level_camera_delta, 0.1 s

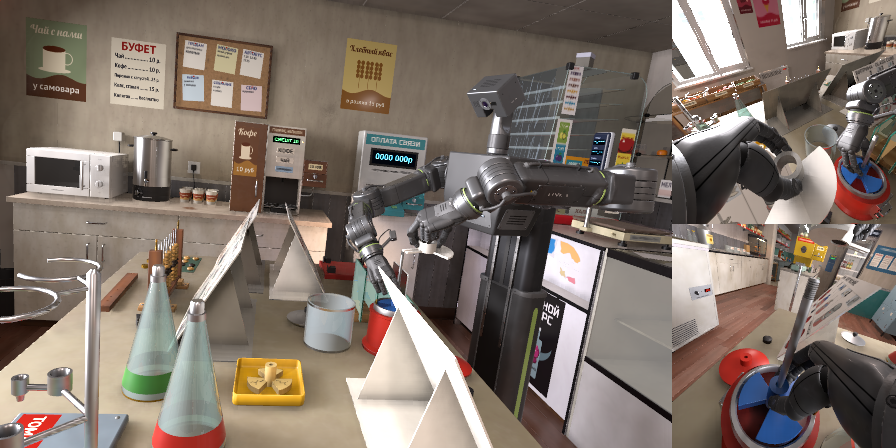R 197 367 1125, 46 89 5, 12 -1 -99, 16, tips 12 24 104, 20 53 106, 5 52 105, -9 36 47, -18 35 43. L 214 177 934, 1 86 50, 100 0 -2, 31, tips 11 -16 104, 19 -59 105, 6 -60 105, -8 -36 47, -19 -35 43. Base. Camera 508, 2 17 99, 99 -11 0

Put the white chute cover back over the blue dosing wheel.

R498498500500500500501t500499500i500501500m500501500r500500500l500500500 L500500500500500500485t501485497i499507498m500508498r500500500l500500500 B500500500
